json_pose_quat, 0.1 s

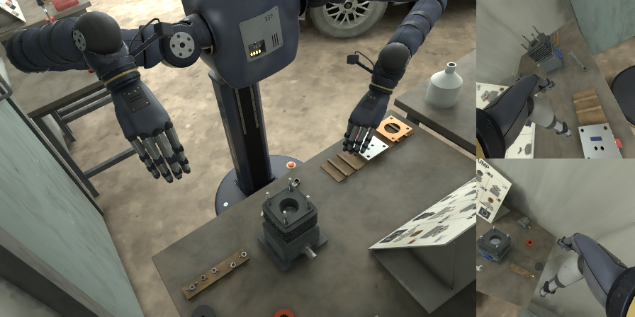R 411 -396 445, 0 0 -100, 100 0 0, 96, tips 15 -12 123, 21 106 124, 4 106 125, -13 107 122, -28 104 102. L 408 97 154, -1 1 -100, -26 97 1, 96, tips 15 10 124, 21 -103 125, 4 -103 125, -12 -104 121, -28 -103 103. Base. Camera 894 -457 894, -63 25 -74, 52 84 -16
{"right": {"position": [0.411, -0.396, 0.445], "rotation": [0.001, -0.707, -0.707, 0.000], "gripper": 0.096, "thumb": [0.015, -0.012, 0.123], "index": [0.021, 0.106, 0.124], "middle": [0.004, 0.106, 0.125], "ring": [-0.013, 0.107, 0.122], "little": [-0.028, 0.104, 0.102]}, "left": {"position": [0.408, 0.097, 0.154], "rotation": [0.004, 0.132, -0.991, -0.007], "gripper": 0.096, "thumb": [0.015, 0.010, 0.124], "index": [0.021, -0.103, 0.125], "middle": [0.004, -0.103, 0.125], "ring": [-0.012, -0.104, 0.121], "little": [-0.028, -0.103, 0.103]}, "base": [0.000, 0.000, 0.000]}

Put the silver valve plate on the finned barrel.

{"left": {"position": [0.396, 0.125, 0.131], "rotation": [0.001, 0.084, -0.996, 0.001]}}
